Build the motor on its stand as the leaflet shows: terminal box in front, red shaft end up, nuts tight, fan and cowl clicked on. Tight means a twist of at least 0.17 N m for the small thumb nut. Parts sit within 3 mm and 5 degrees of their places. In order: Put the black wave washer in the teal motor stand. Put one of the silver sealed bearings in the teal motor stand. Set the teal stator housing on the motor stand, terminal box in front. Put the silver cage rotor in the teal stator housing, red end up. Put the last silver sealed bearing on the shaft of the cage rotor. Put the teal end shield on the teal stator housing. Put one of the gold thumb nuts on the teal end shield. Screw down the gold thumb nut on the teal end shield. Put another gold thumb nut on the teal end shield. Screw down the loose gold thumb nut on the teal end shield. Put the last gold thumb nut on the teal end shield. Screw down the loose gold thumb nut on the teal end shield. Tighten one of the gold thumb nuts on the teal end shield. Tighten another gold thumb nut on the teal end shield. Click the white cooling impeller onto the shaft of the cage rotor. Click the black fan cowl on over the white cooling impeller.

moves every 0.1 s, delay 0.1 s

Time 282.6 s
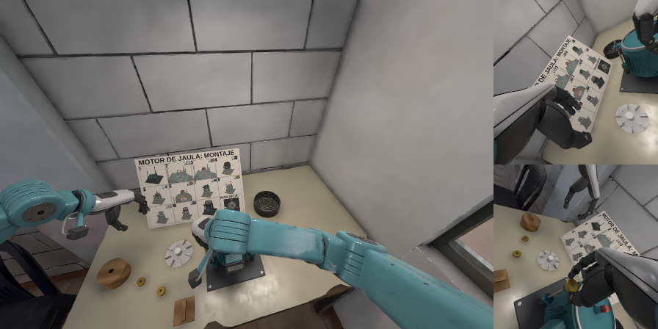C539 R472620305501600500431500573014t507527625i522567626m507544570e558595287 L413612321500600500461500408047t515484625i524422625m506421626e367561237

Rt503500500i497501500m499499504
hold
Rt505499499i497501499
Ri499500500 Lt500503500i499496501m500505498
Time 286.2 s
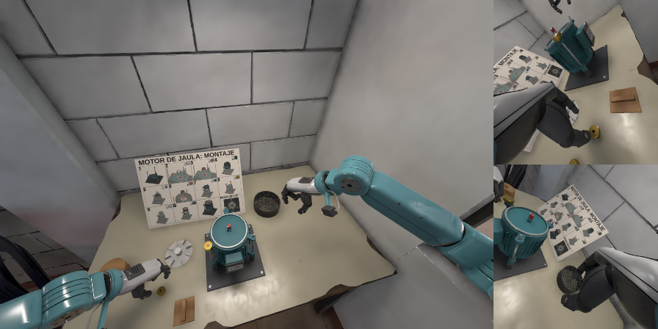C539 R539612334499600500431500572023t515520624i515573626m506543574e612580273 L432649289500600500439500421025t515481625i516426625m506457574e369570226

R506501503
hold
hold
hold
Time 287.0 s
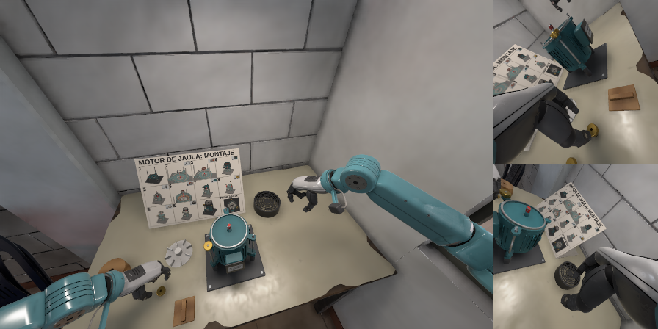C539 R543612336500600500431500573023t515520624i515573626m506543574e613579272 L432652289500600500439500421025t515481625i516426625m506457574e370572225

L498522499
L499519499
L500514500
L499509500
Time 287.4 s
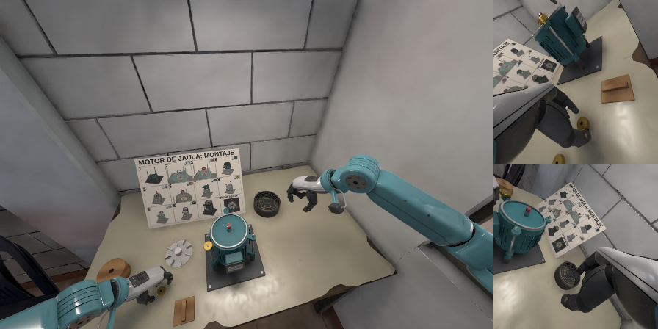C539 R543612336500600500431500573023t515520624i515573626m506543574e613579272 L431661288500600500439500421025t515481625i516426625m506457574e372577224

L500504500
hold
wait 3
Lt500495500i500505500
hold
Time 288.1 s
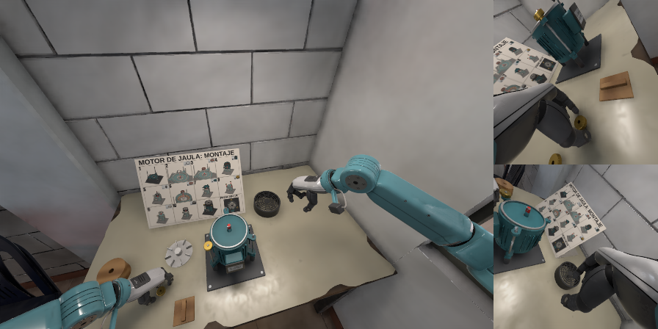C539 R542612336500600500431500573023t515520624i515573626m506543574e613579272 L431662288500600500439500421025t515481625i516426625m506457574e373578224

Lt500495500i500505500
Lt500495500i500505500
Lt500496500i500505500
Lt500495500i500505500
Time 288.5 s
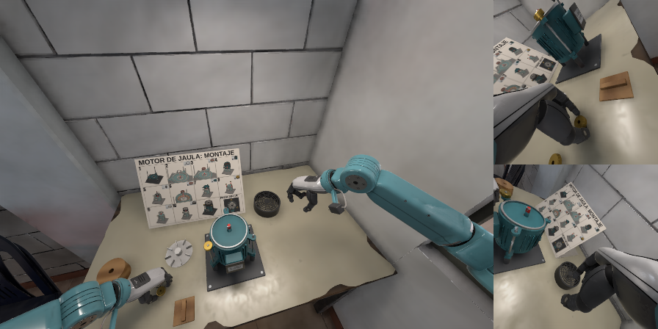C539 R542612336500600500431500573023t515520624i515573626m506543574e613579272 L431662288500600500439500421016t515476625i516432625m506457574e373578224

Lt500495500i500505500
Lt500495500i500505500
Lt500497499i500503499
Lt500494498i501506498m500500498
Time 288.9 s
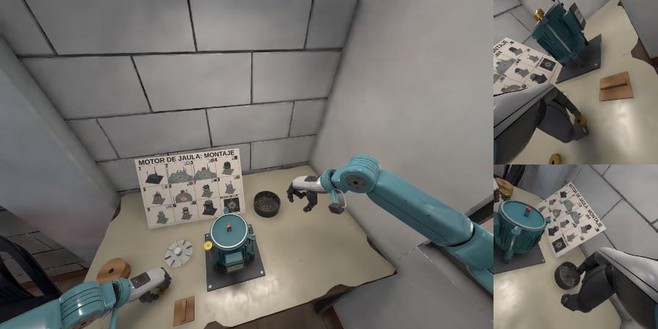C539 R542612336500600500431500573023t515520624i515573626m506543574e613579272 L431662288500600500439500421011t516472625i516436626m506457574e373578224

Lt500490497i501510497m500500497
Lt500489497i501510497m500500497
Lt501489497i501511497m500500497
Lm500500497
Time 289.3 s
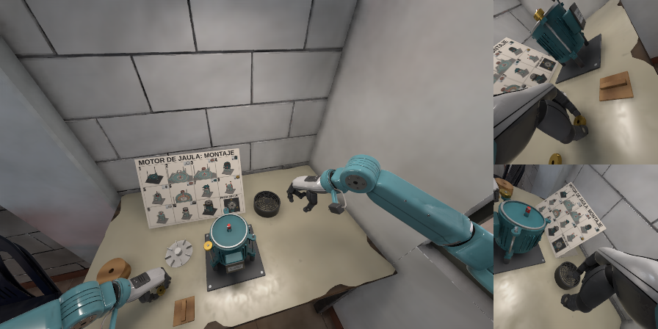C539 R542612336500600500431500573023t515520624i515573626m506543574e613579272 L431662288500600500439500421009t515471624i515437625m506456571e373578224

Lt501491498i501509498m500500497
Lt500494499i501506499m500500497
Lt500496499i501505499m500500497
L500499500t500495499
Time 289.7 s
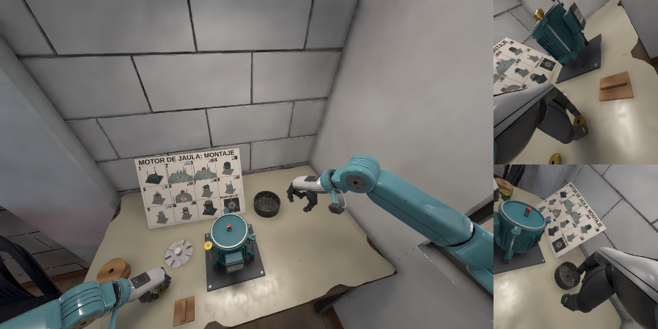C539 R542612336500600500431500573023t515520624i515573626m506543574e613579272 L431662288500600500439500421010t515471624i515436626m506456568e373578224

L500495500
L500490500
L500481500
L502472502
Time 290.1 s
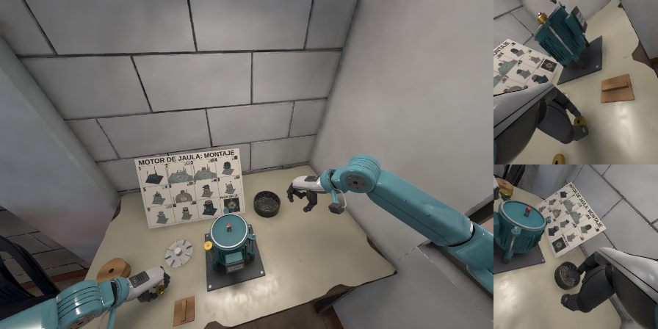C539 R542612336500600500431500573023t515520624i515573626m506543574e613579272 L431659288500600500439500421010t515472624i515436626m506456566e372577224

L504464508
L508459515
L513460524499499500500
L517463531
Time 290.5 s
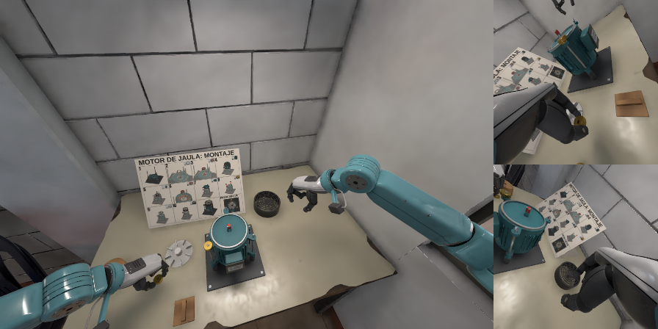C539 R542612336500600500431500573023t515520624i515573626m506543574e613579272 L434644293499600500439500421010t515472624i515436626m506456566e369570227

L521464534500499500500
L523464534500498500500
L525463532
L526463529501499499500
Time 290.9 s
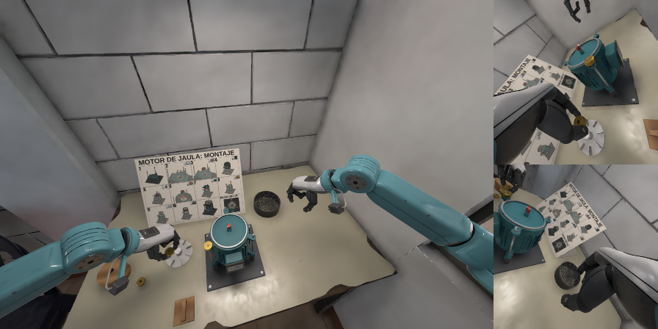C539 R543612336500600500431500573023t515520624i515573626m506543574e613579272 L443628307499600499441499419010t515472624i515436626m506456566e374578237

L527463527501499500500
L529464526500498500500
L536470523500498500500
R500500500 L542477519500498500500
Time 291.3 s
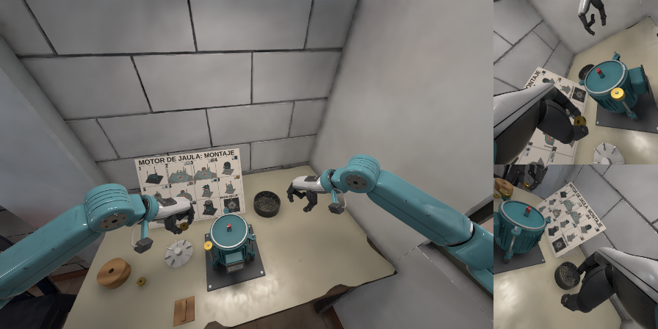C539 R543612336500600500431500573023t515520624i515573626m506543574e613579272 L455613318500600500443499418010t515472624i515436626m506456566e384585254

L547483512500498500500
L550487505501498500500
L553492498501498500500
L553496493500498500500
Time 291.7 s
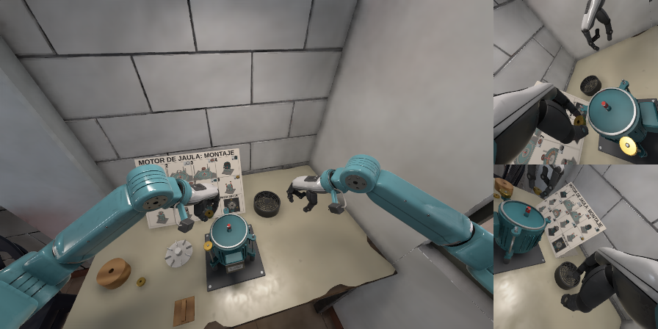C539 R542612336500600500431500573023t515520624i515573626m506543574e613579272 L475606323499600500445500417010t515472624i515436626m506456566e401589272

L552499488500498500500t501494499m500500501
L550500484t501493499i501507498m500499500
L544502483501499499500t501492498i501508497m500499499
L535505484t501491498i501509497m500499498
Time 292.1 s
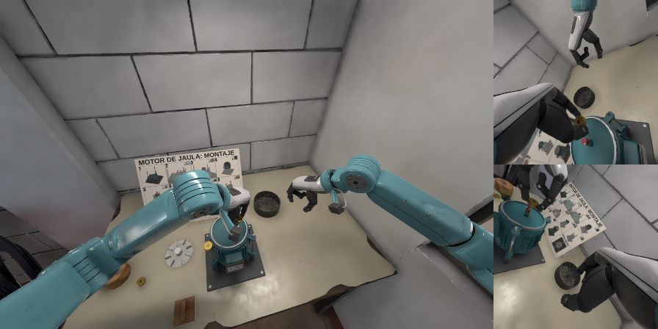C539 R542612336500600500431500573023t515520624i515573626m506543574e613579272 L497606317499600500447499415010t515471625i516437626m506456566e420592280

L522511489500499500500t501490497i501509497m500500497
L512515494t501491498i501508498
L505514497t501493498i501507498
L501510499t500496499i500505499m500500501
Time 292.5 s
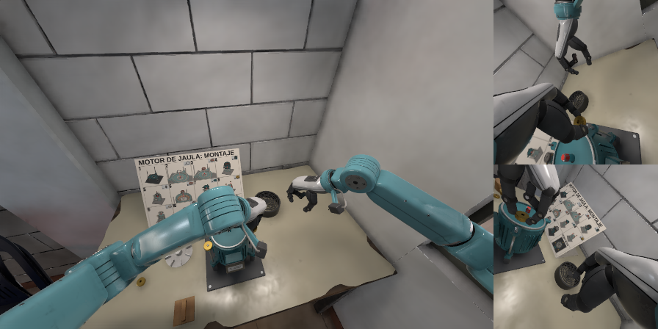C539 R542612336500600500431500573023t515520624i515573626m506543574e613579272 L505611313499600500448500414010t516471624i515437625m507455563e429595280

L499506500m500500502
Lt500495499i501505499
Lm500500502
hold
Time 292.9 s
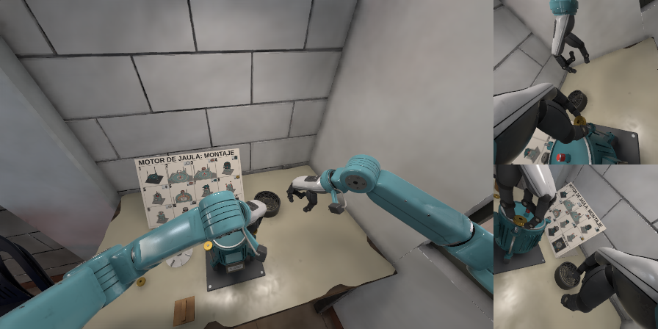C539 R542612336500600500431500573023t515520624i515573626m506543574e613579272 L505613313499600500448500415010t516472624i515436625m507456565e428597279

hold
L501501500
L501503499
L501504499
L501503499
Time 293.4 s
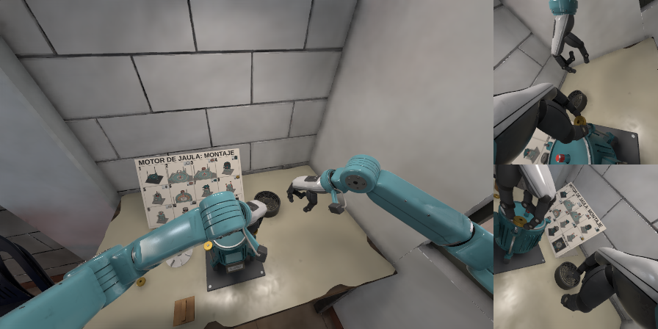C539 R542612336500600500431500573023t515520624i515573626m506543574e613579272 L506613313500600500448500415010t516472624i516436626m507456566e428597278

hold
hold
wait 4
L499501500
L499502500
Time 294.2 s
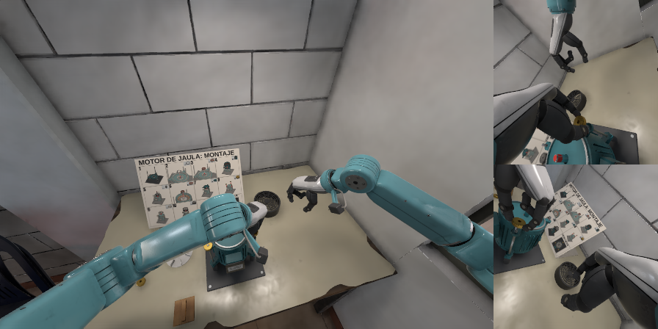C539 R542612336500600500431500573023t515520624i515573626m506543574e613579272 L506614313500600500448500415010t516472624i516436626m507456566e428597278

L500504500
L500504500
L500504499
L500504499
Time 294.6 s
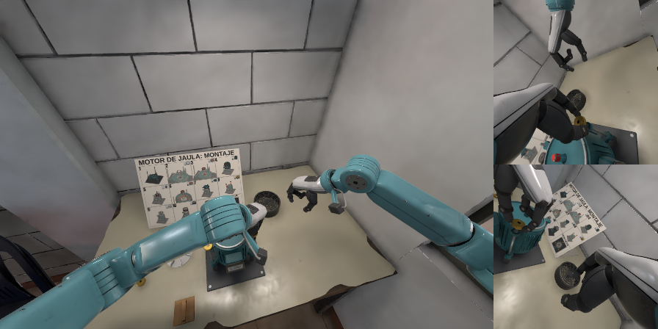C539 R542612336500600500431500573023t515520624i515573626m506543574e613579272 L506616313499600500448500415010t516472624i516436626m507456566e428598277

L500504500
L500504500
L500504500
L500503500
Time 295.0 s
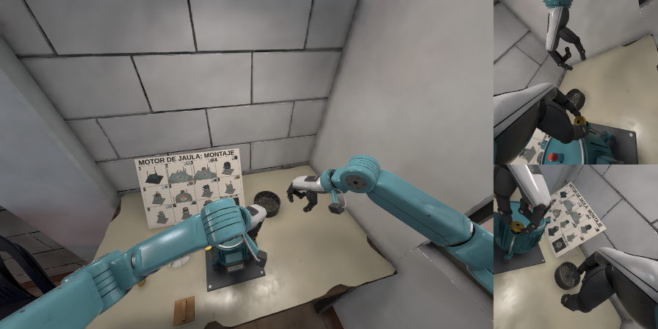C539 R542612336500600500431500573023t515520624i515573626m506543574e613579272 L506617313500600500448500415010t516472624i516436626m507456566e427598277

L500503500
L500504500
L500504500
L499503500
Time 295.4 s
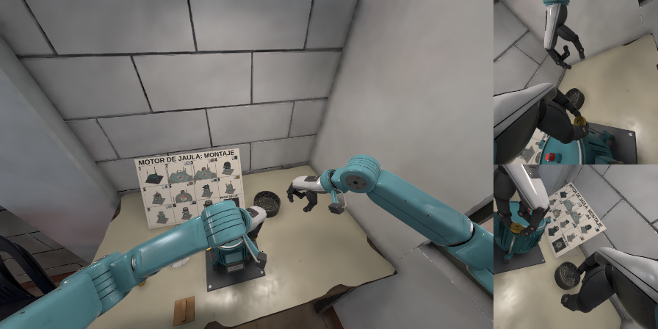C539 R542612336500600500431500573023t515520624i515573626m506543574e613579272 L506619313500600500448500415010t516472624i516437625m507456566e427599276

Lt500494499m500500501
L500500500t500493498i501507498
Lt500492498i501508498m500500499
Lm500500498
hold
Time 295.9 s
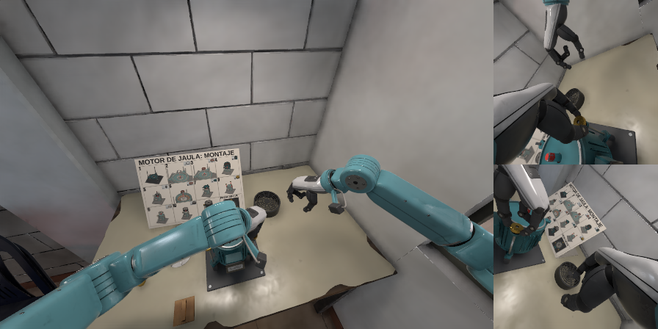C539 R542612336500600500431500573023t515520624i515573626m506543574e613579272 L506619313500600500448500415010t516471624i516437625m507456566e427599276

Lm500500498
hold
Lt500493498i501507498
Lt500497499i500503499
Lt500501500i500499500m500500501
Lt500501500
Lt500502500i500498500
Lt500502500i500498500
L500500501t500504500i500496500
Lt500503500i500496500m500500502
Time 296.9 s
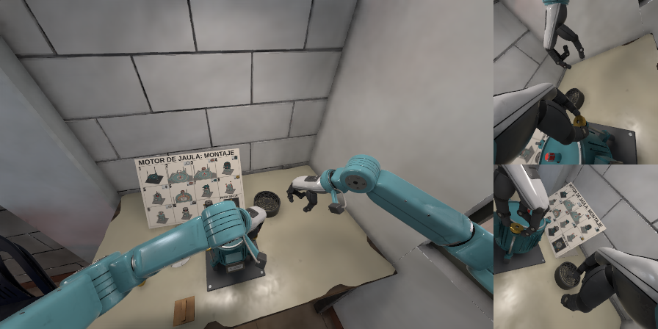C539 R542612336500600500431500573023t515520624i515573626m506543574e613579272 L506619313499600500448500415014t515474624i516434625m507456565e427599276

Lm500501505
Lm500501507
hold
L499500500m499500504
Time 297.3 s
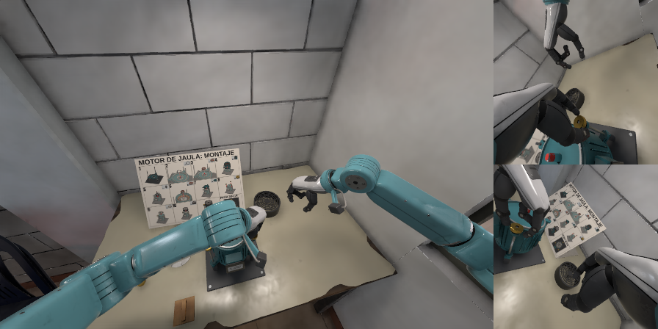C539 R542612336500600500431500573023t515520624i515573626m506543574e613579272 L506619313500600500448500415018t515476624i516431625m507457569e427599276

hold
L498501500m500500502
L497501499
hold
